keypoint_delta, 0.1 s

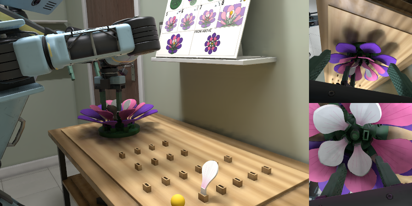R -177 230 1040, -1 100 -5, 93 -1 -36, 55. L -316 125 1241, 25 90 -36, 80 2 60, 110. Base. Camera 351, -1 21 98, 100 4 0

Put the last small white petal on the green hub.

R500499500500500500500500500 L500500500 B500500500
